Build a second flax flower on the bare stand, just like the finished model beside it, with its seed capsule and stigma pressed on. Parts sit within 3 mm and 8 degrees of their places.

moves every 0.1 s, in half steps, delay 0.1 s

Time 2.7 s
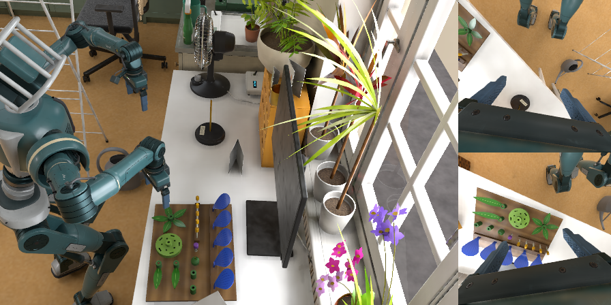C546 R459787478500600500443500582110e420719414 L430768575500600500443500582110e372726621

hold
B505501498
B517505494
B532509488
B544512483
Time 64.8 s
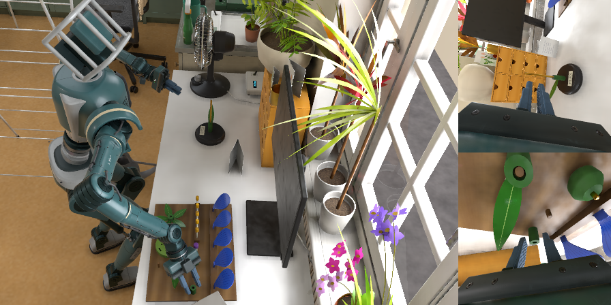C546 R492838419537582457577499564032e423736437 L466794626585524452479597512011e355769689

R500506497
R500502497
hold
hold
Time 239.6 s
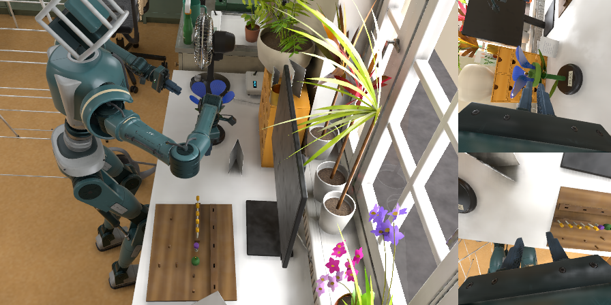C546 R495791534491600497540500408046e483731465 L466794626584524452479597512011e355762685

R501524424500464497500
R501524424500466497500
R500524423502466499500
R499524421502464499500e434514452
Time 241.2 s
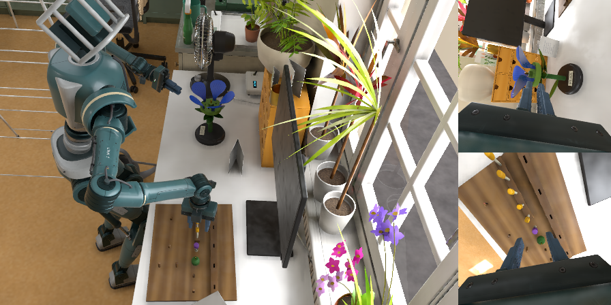C546 R493815461499600499598500480046e430735435 L466795626584524452479597512011e355763686

R494540425502484499500 Le500494497
R496552448502488499500e497514500
R501558474502492499500 Le500494497
R500558490e524514502
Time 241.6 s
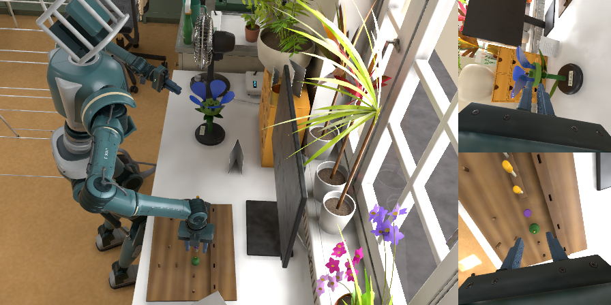C546 R492825447500600501600500490046e426735435 L466794626584524452479597512011e355763686

R500546497
R500536500
R501522502
R498514501
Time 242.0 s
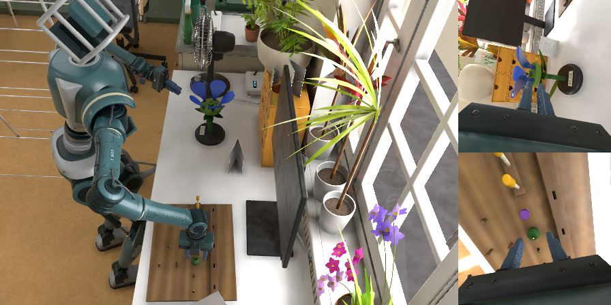C546 R492834446500600501600500491046e431737435 L466794626585524452479597512011e355763686

hold
hold
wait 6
R500502500
R500506500
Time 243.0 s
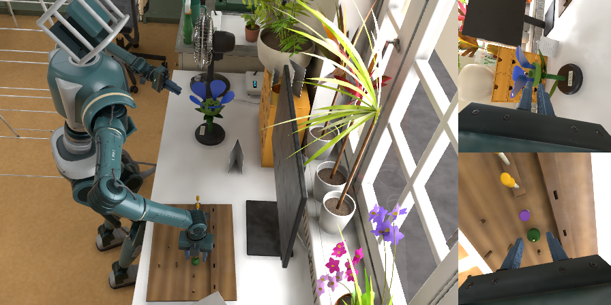C546 R492835446500600501600500491046e432737436 L466794626585524452479597512011e355763686

R498510501
R498512501
R500516503
R500520503
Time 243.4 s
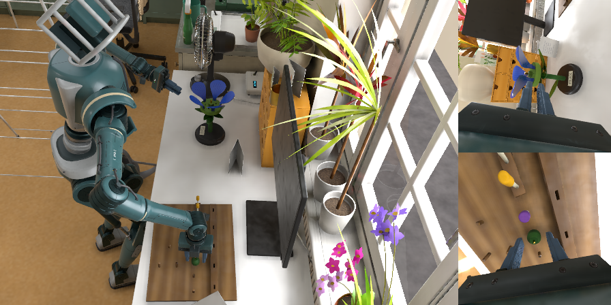C546 R491837446500600501600500491046e433737436 L466794626585524452479597512011e355763686

R500520500
R499516498
R499512498
R500508500
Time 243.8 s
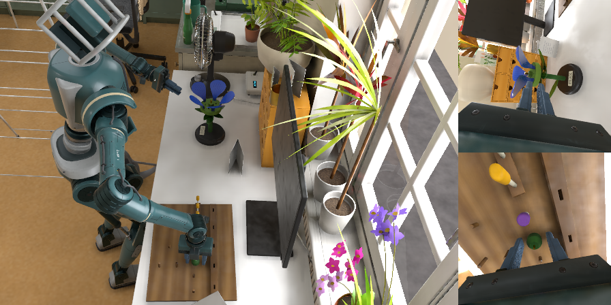C546 R491841446500600501600500491046e436738436 L466794626585524452479597512011e355763686

R500504500
hold
hold
R500500500499500498460
R500500500499500498460
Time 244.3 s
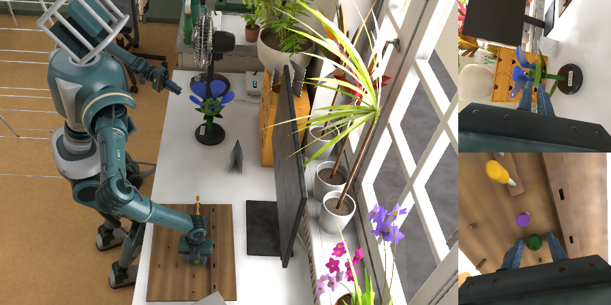C546 R491842446500600501600500491046e437738436 L466794626585524452479597512011e355763686

R500500500500500500460
hold
hold
hold
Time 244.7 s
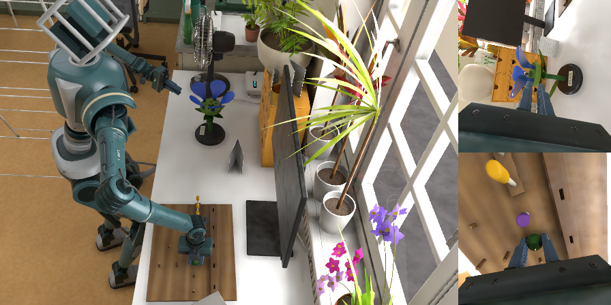C546 R491842446500600501600500491028e437738436 L466794626585524452479597512011e355763686

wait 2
R500498500
R499494498
R499492498
R500492500
R500490500
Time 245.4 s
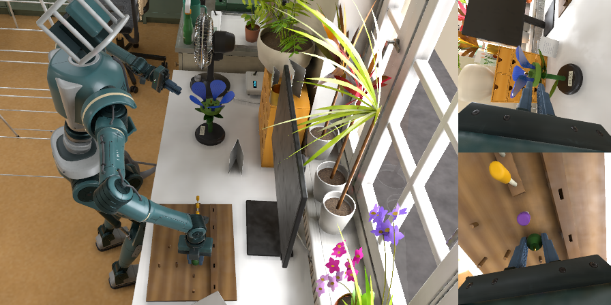C546 R491841446500600501600500491028e436738436 L466794626585524452479597512011e355763686

R498486501
R498484501
R500482500
R500484500
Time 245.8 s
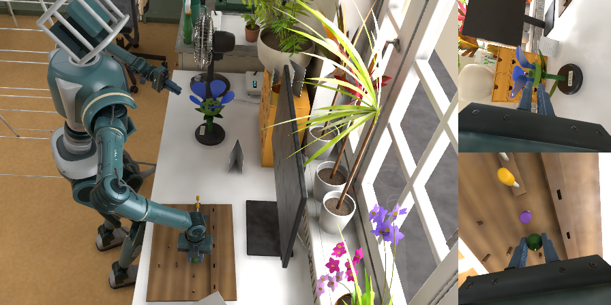C546 R491838446500600501600500491028e434737436 L466794626585524452479597512011e355763686

R500482500
R500474500e480502497
R497464500
R498452501
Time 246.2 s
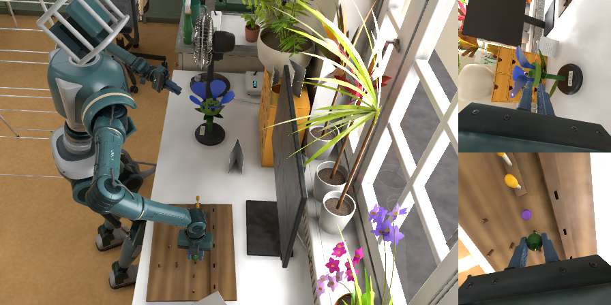C546 R491833446501600500600500491028e431737435 L466794626585524452479597512011e355764686

R500440503
R501430512e472496499
R502424526
R505434554
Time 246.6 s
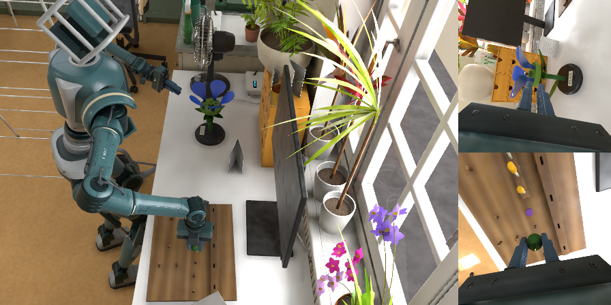C546 R491819448501600501600499491028e424735435 L466794626585524452479597512011e355764686

R509450578
R513464590501502502500e533506500
R511474592
R511476594
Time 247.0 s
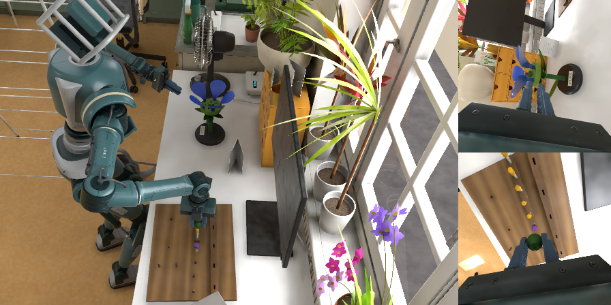C546 R493808465500600501600500490028e426735435 L466794626585524452479597512011e355763686

R512476596
R512474596500502500500
R510474597e570512517
R509474593
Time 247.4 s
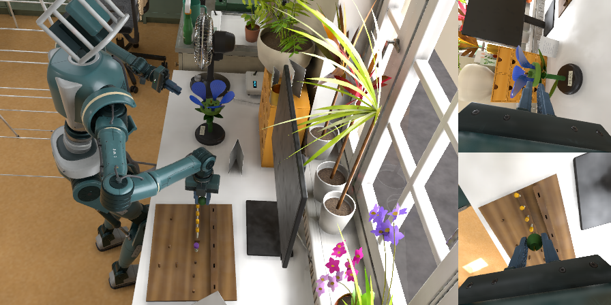C546 R495803486500600500599500489028e439735437 L466794626585524452479597512011e355763686

R510474587
R507474590
R505474594500502500500
R503470595
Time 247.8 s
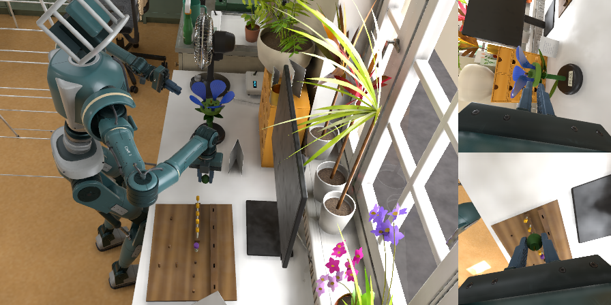C546 R497797506500600500599500489028e455737442 L466794626585524452479597512011e355763686

R504466592500502500500
R503468590501504502500
R501472592e571490565
R499472596
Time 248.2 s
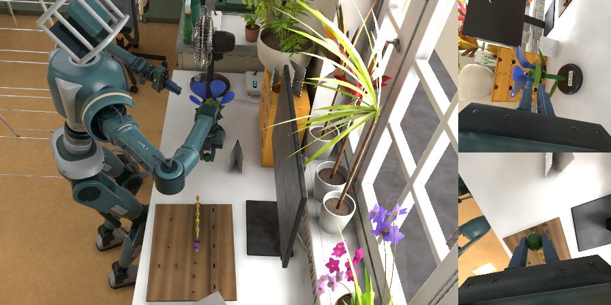C546 R498791524500600500599500487028e473737454 L466794626585524452479597512011e355764686

R499474596502502499500
R500472597e561484584
R505470594500502500500 Le500504503
R505470596500502500500e545482591
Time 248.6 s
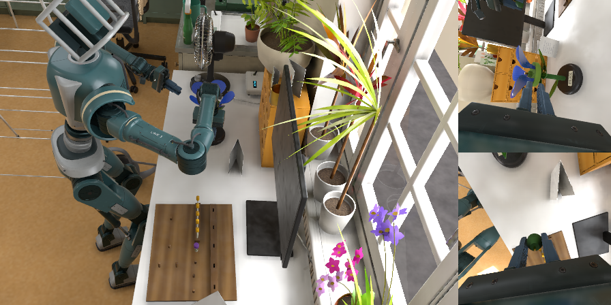C546 R498783548500600500599500485028e488734471 L466794626585524452479597512011e355762686

R503472595500502500500
R502470596502502499500
R499476596502502499500
R500480597502502499500
